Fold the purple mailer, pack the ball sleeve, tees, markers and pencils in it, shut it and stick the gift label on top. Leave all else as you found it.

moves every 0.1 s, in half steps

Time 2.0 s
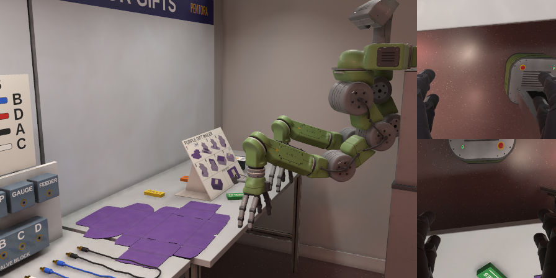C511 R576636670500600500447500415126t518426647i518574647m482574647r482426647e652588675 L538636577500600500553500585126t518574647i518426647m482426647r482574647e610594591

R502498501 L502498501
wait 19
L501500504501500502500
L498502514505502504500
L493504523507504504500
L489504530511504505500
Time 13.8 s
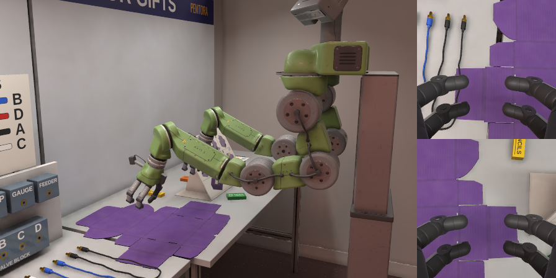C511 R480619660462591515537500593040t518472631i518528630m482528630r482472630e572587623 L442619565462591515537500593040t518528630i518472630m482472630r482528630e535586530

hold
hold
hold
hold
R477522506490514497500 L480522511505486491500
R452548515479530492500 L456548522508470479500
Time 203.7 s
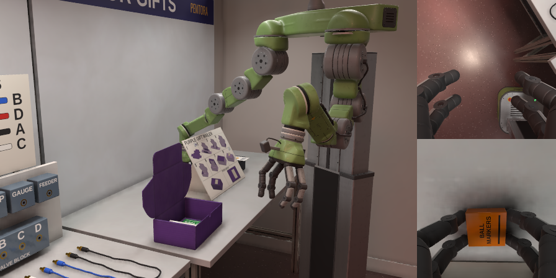C511 R469657765500600500540500592046t518469646i518531647m482531646r482469647e514554717 L542589495477597487452501588070t519543647i518458647m482457647r482543647e595560561

Rm500483496
Rm500484496
Rr500516496
R502488499e509514490
R502470499i500484496e521534477
R502446499e528540469
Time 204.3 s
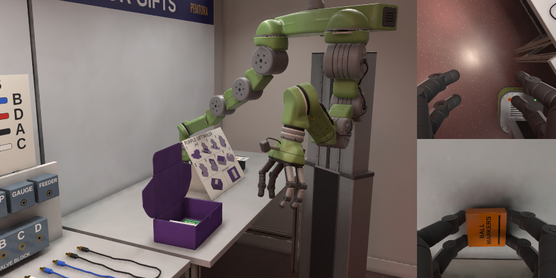C511 R469655765500600500540500592045t518470646i518530646m482530646r482470646e516557715 L542589495478597487452501588070t519543647i518458647m482457647r482543647e596560561

R503420497
R505410497
R504416499
R502438501
R502470501
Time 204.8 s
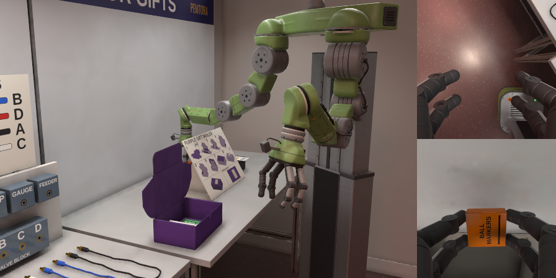C511 R469635765499600501540500592045t518470646i518530646m482530646r482470646e522561709 L542589495477597487452501588070t519543647i518458647m482457647r482543647e596559561

hold
hold
R502496499
hold
hold
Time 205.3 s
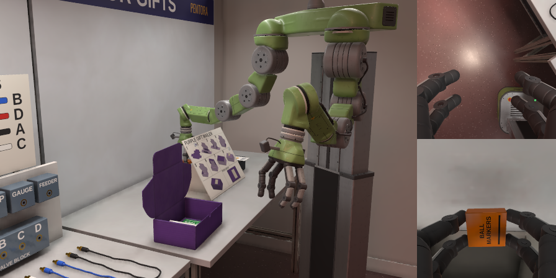C511 R469634765500600500540500592045t518470646i518530646m482530646r482470646e521561709 L542589495478597487452501588070t519543647i518458647m482457647r482543647e596559561

hold
R488480471500508500500
R471460441500516500500
R462446418500520500500
R457440406498522499500
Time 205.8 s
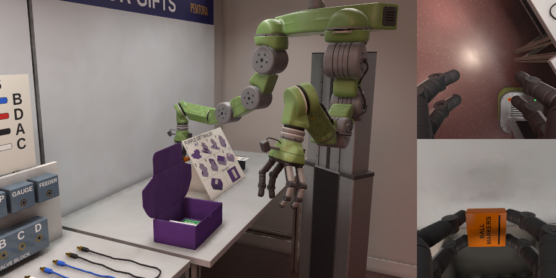C511 R464627755500600500549500587045t518470646i518530646m482530646r482470646e521563702 L542589495478597487452501588070t519543647i518458647m482457647r482543647e596559561

R454442401498522499500
R454448401498522499500
R453460397498524499500
R453468392498524499500
R451474390498522499500
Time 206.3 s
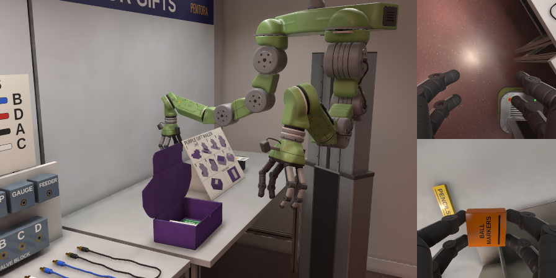C511 R453616731500600500564500577045t518470646i518530646m482530646r482470646e518563690 L542589495478597487452501588070t519543647i518458647m482457647r482543647e596559561

R451474390498522499500
R453476390498522499500
R457476391500524500500
R480482398500528500500
R510490403498534501500
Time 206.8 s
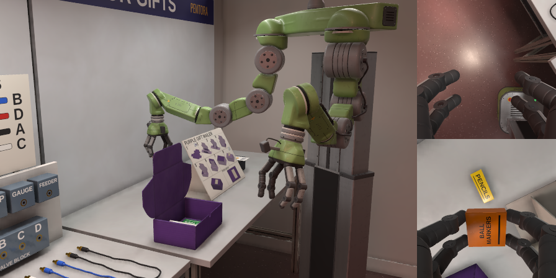C511 R441610699501600501581499559045t518470646i518530646m482530646r482470646e514563679 L541589495478597487452501588070t519543647i518458647m482457647r482543647e596559561

R551502413498540501500
R580510419500546500500
R596514424498550499500
R597516426498550499500
R599520433499548498500
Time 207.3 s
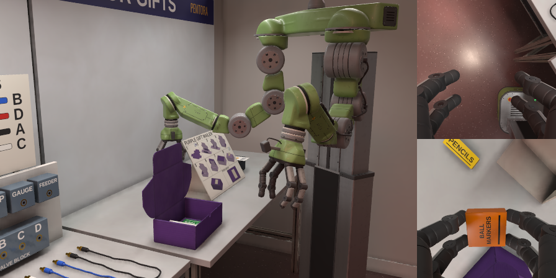C511 R460612677499600500598501521045t518470646i518530646m482530646r482470646e534573669 L542589495477597487452501588070t519543647i518458647m482457647r482543647e596559561

R602528443499546498500
R607532455499544498500
R611536462499540498500e611518491
R613538465499540498500
R609536463499538498500
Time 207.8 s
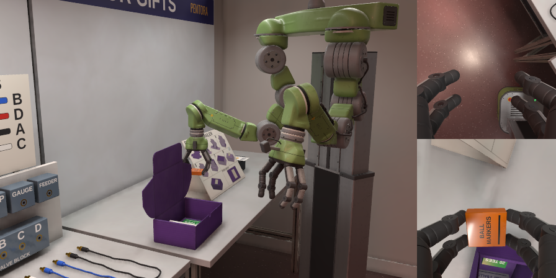C511 R485619666499600500599501485045t518470646i518530646m482530646r482470646e563579666 L542589494478597487452501588070t519543647i518458647m482457647r482543647e596559561

R593534454499534498500
R566532438499526498500
R525528416499516498500
R488526399
R468522388
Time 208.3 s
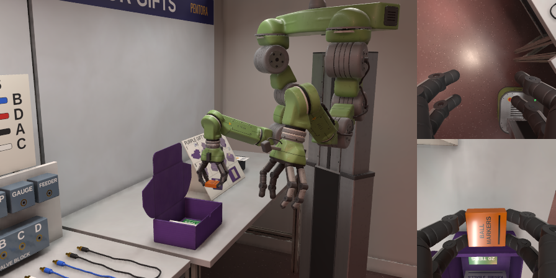C511 R502628646500600501592500461045t518470646i518530646m482530646r482470646e572583670 L542589494477597487452501588070t519543647i518458647m482457647r482543647e596559561

R460518388
R448508395
R435500403
R433496416498500501500
R441494430
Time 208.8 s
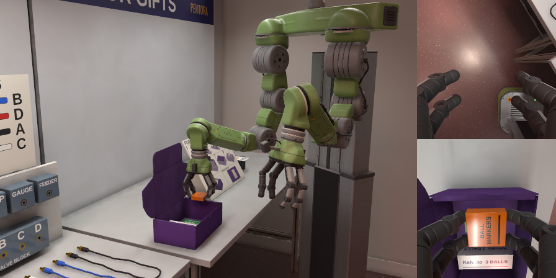C511 R488631619501600501592500461045t518470646i518530646m482530646r482470646e551584660 L542590494477597487452501588070t519543647i518458647m482457647r482543647e596559561

R464494460
R485496487
hold
hold
hold
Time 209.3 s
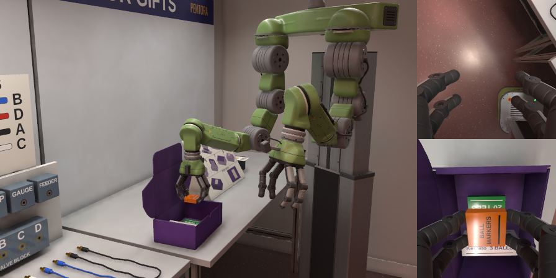C511 R483631614500600500592500461045t518470646i518530646m482530646r482470646e546583656 L542589494477597487452501588070t519543647i518458647m482457647r482543647e596559561

hold
hold
R499500504
hold
R501498502
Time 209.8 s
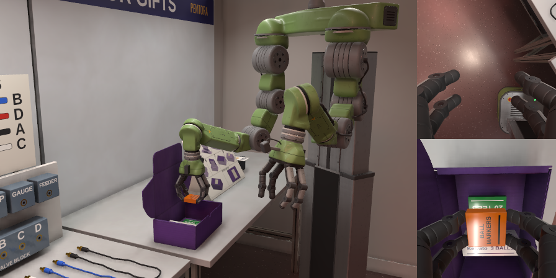C511 R483631614500600500592500461045t518470646i518530646m482530646r482470646e546583656 L542590494477597487452501588070t519543647i518458647m482457647r482543647e596559561

hold
hold
R506528493
R508558486500502500500
R507580490
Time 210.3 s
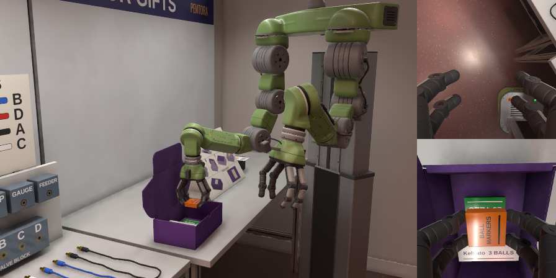C511 R484637612500600500592500461045t518470646i518530646m482530646r482470646e546584656 L542590494477597487452501588070t519543647i518458647m482457647r482543647e596559561

R503586497
R501568502
R501544502t500509498i500488498m500488498r500512498
R501520502t500503499i500496499m500496499r500504499
Rt500499500i500501500m500501500r500499500
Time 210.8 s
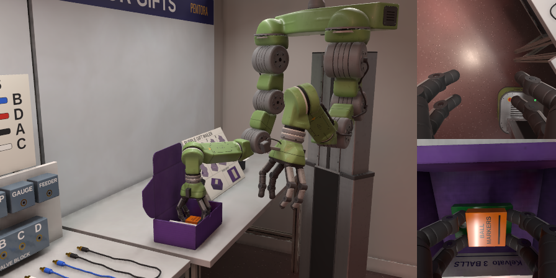C511 R484652612501600500592500461046t518469646i518531647m482531646r482469646e547586656 L542590494477597487452501588070t519543647i518458647m482457647r482543647e596559561

Rt500499500i500501500m500501500r500499500
Rt500498500i500502500m500502500r500498500
Rt500498500i500502500m500502500r500498500
Rt500494500i500505500m500506500r500494500
Ri500505500
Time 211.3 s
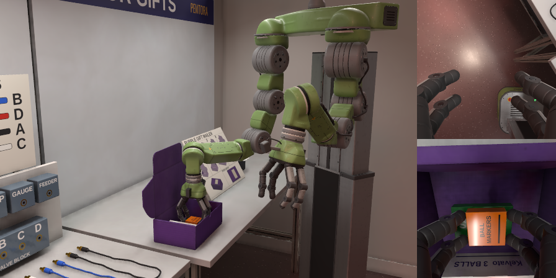C511 R484652612500600500592500461051t518467646i518533647m482533646r482467646e547586657 L542590494477597487452501588070t519543647i518458647m482457647r482543647e596559561

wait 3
Ri500501500
hold
hold
R502478501
R501452502
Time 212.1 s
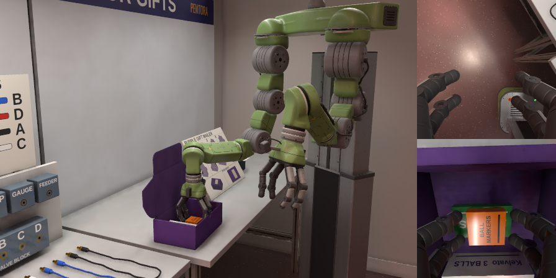C511 R484651612500600500592500461060t518462646i518538646m482538646r482462646e547586657 L542590494477597487452501588070t519543647i518458647m482457647r482543647e596559561

R501426502
R506414508t500503500i500497500m500497500r500503500
R528426525t500502500
R553448547t500506499i500491499m500491499r500509499
R572468567t500503500i500497500m500497500r500503500
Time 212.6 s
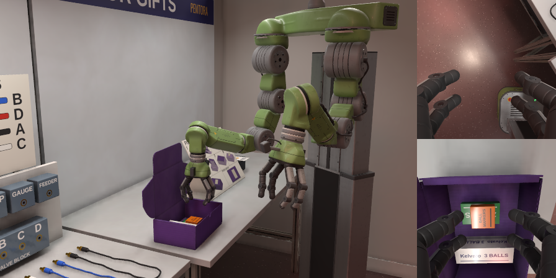C511 R489632617499600499592500461055t518464646i518535646m482535646r482465646e552585660 L542590494477597487452500588070t519543647i518458647m482457647r482543647e596559561

R576482583t500505499i500494499m500494499r500506499
R561498595t500500501i500501501m500501501r500499501
R544512605
R527522612
R516524615i500501500m500501500r500499500
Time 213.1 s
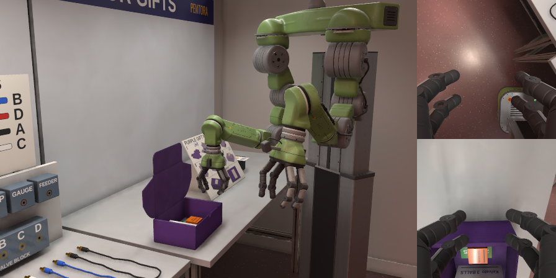C511 R503631639500600499592500461050t518467647i518533647m482533647r482467647e573584671 L542589495477597487452500588070t519543647i518458647m482457647r482543647e596559561

R499516608502498501500
R481504592504496501500
R449482568504490499500
R417460546502484499500
R398450534502482501500
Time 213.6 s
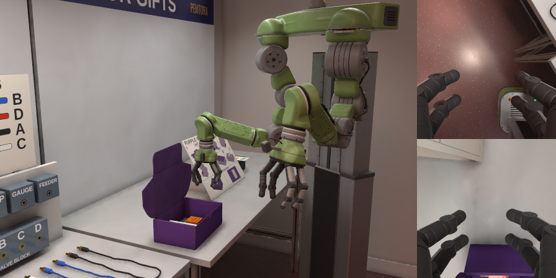C511 R493630663500600499595500467051t518467647i518533647m482533647r482467647e568583667 L542589494477597487452500588070t519543647i518458647m482457647r482543647e596559561

R395446529502482501500
R397446530502482501500
R399446531500482500500
R402450536499476502500
R406458543501470502500
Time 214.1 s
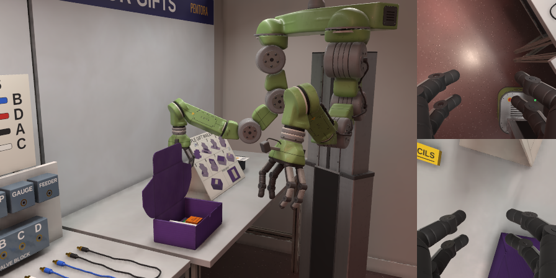C511 R468618669501600499598499483051t518467647i518533647m482533647r482467647e538576667 L542590494477597487452501588070t519543647i518458647m482457647r482543647e596559561

R414474558501456502500
R421488570501444502500
R427498578499438502500
R433506578499436502500
R445522573501434504500
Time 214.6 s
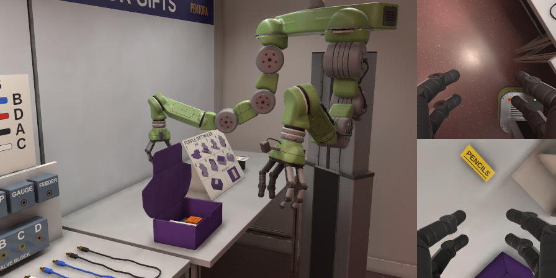C511 R443614688502600499594499534051t518467647i518533647m482533647r482467647e517566675 L542589495477597487452501588070t519543647i518458647m482457647r482543647e596559561

R462540564501434504500
R475552557501436502500
R480556554501438504500
R484564547501444504500
R487568538501454504500
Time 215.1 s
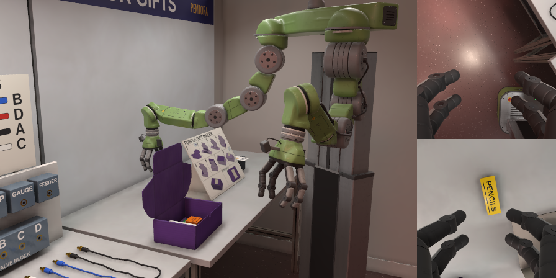C511 R435625702501600500564500577051t518467647i518533647m482533647r482467647e508563682 L542589495477597487452501588070t519543647i518458647m482457647r482543647e596559561

R493570523501470502500
R500566508
R504542501
hold
hold
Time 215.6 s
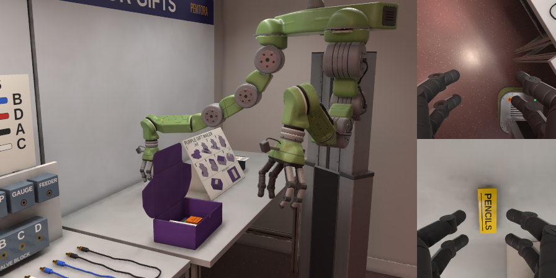C511 R433640706501600500549500587051t518467647i518533647m482533647r482467647e505563684 L541589495477597487452501588070t519543647i518458647m482457647r482543647e596559561

R505500497499500502500
R502500499
hold
R500502500
R504524499
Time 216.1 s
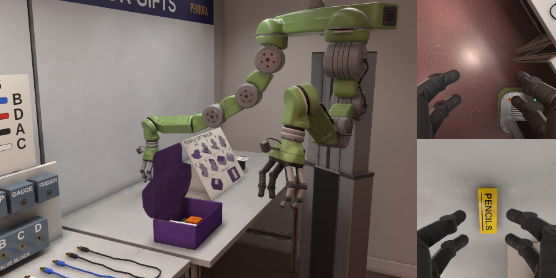C511 R433640706500600500549500587051t518467647i518533647m482533647r482467647e506563684 L542589495477597487452501588070t519543647i518458647m482457647r482543647e596559561

R506548500
R508562500
R504560501501500502500e486500504
R504550499
R504532499
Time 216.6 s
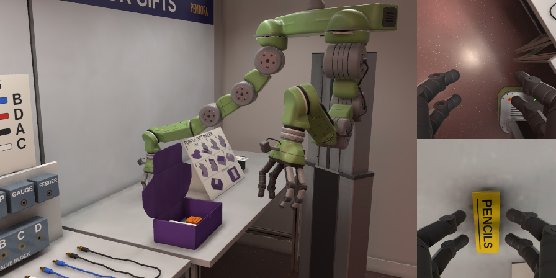C511 R434655706500600500549500587051t518467647i518533647m482533647r482467647e502562685 L542590495477597487452501588070t519543647i518458647m482457647r482543647e596560561

R502514501
hold
hold
hold
hold
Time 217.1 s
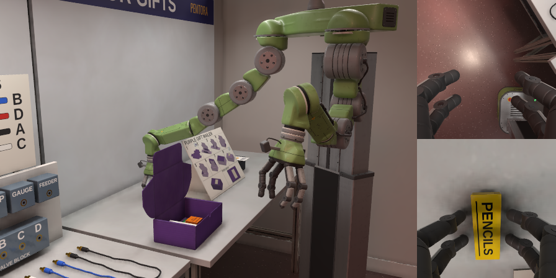C511 R434657706500600500549500587051t518467647i518533647m482533647r482467647e501561685 L542589495477597487452501588070t519543647i518458647m482457647r482543647e596560561

Rt500503500i500497500m500497500r500503500
Rt500509500i500491500m500492500r500508500
Rt500513500i500488500m500488500r500512500
Rt500512500i500488500m500488500r500512500
Rt500504499i500495499m500495499r500505499
Rt500507497i500490497m500491497r500509497
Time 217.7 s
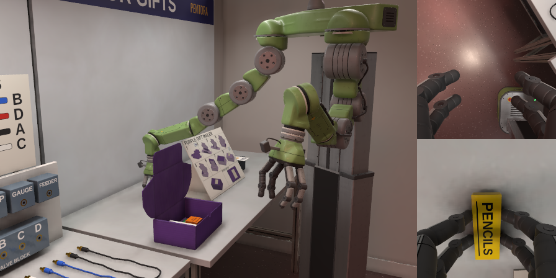C511 R434657706500600500549500587032t518477647i518524647m482524647r482476647e501562685 L542589495477597487452501588070t519543647i518458647m482457647r482543647e596560561

Rt500511495i500483493m500484494r500515494
Rt500512496i500483494
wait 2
R502494499
R502478499
R502458499
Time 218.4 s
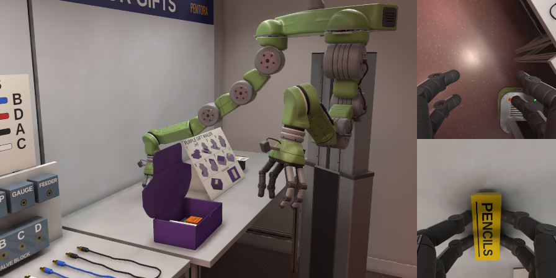C511 R434656706500600500549500587029t518478646i518523646m482523646r482477646e502562685 L542589495477597487452501588070t519543647i518458647m482457647r482543647e596560561

R504434499
R504414499
R504412499
R502422499
R502454499
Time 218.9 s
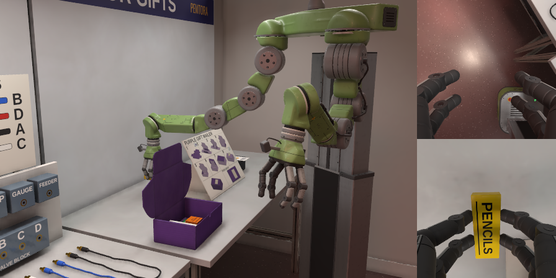C511 R434636706499600500549500587029t518478646i518523646m482523646r482477646e508565683 L542589495477597487452501588070t519543647i518458647m482457647r482543647e596560561

hold
R500498500
hold
R502504501
R504542499
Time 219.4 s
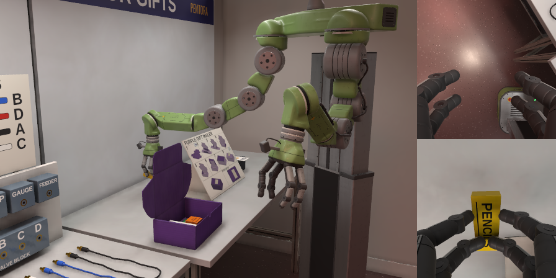C511 R434635706500600500549500587029t518478646i518523646m482509641r482491641e508564683 L542589495477597487452501588070t519543647i518458647m482457647r482543647e596560561

R504578499
R502580499
R500562500
R502540501
R502522501
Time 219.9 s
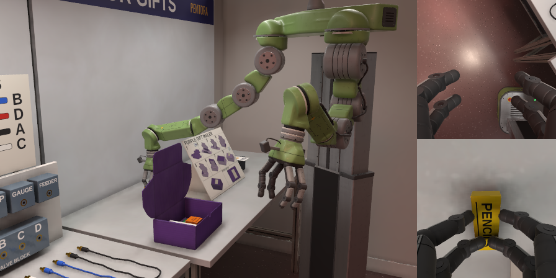C511 R434652706500600500549500587029t518478646i518523646m482509641r482491641e504563684 L541589495477597487452501588070t519543647i518458647m482457647r482543647e596560561

R502508499
hold
R504498499
hold
hold
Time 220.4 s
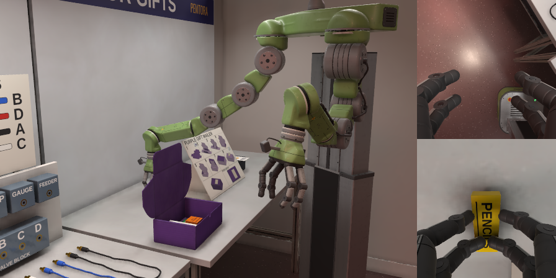C511 R434653706500600500549500587029t518478646i518523646m482509641r482491641e504563684 L542589495477597487452501588070t519543647i518458647m482457647r482543647e596560561

R500502500
R502506501t500508497i500488496
R502504499t500503499i500496499
R504502499t500499500i500500499m500501501r500499501
Rt500499500i500501500m500502501r500498501
